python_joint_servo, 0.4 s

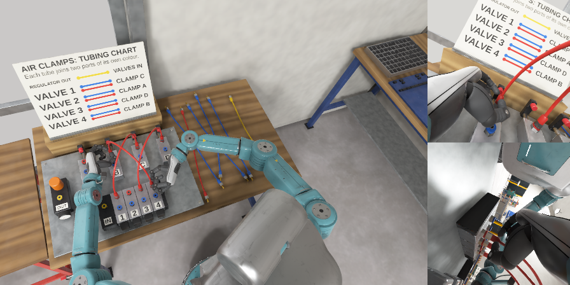R joints 83 11 -82 63 -34 61 19, 523 127 88, 27 89 -37, -95 30 2, 8, tips 18 31 106, 18 62 107, 7 44 66. L joints 62 41 -54 73 87 -15 47, 722 199 83, 35 -86 -37, -93 -35 -7, 8, tips 18 -31 106, 18 -62 108, 7 -44 67. Torso joints 234. Base. Camera 117 244 1125, 37 -35 -86, -52 -84 12
right.servo_j([1.446, 0.193, -1.427, 1.095, -0.602, 1.063, 0.327])
right.gripper.move(0.008)
right.move_thumb(0.018, 0.031, 0.106)
right.move_index(0.018, 0.062, 0.107)
right.move_middle(0.007, 0.044, 0.066)
left.servo_j([1.090, 0.715, -0.942, 1.268, 1.513, -0.268, 0.813])
left.gripper.move(0.008)
left.move_thumb(0.018, -0.031, 0.106)
left.move_index(0.018, -0.062, 0.108)
left.move_middle(0.007, -0.044, 0.067)
torso.move(0.234)
base.move(0.000, 0.000, 0.000)

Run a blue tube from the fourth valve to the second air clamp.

right.servo_j([1.543, 0.360, -1.397, 1.326, -0.579, 1.050, 0.467])
right.gripper.move(0.012)
right.move_thumb(0.017, 0.028, 0.106)
right.move_index(0.017, 0.066, 0.108)
right.move_middle(0.007, 0.044, 0.074)
left.servo_j([1.152, 0.860, -0.902, 1.417, 1.465, -0.383, 0.969])
left.gripper.move(0.012)
left.move_thumb(0.017, -0.028, 0.106)
left.move_index(0.018, -0.066, 0.108)
left.move_middle(0.007, -0.043, 0.074)
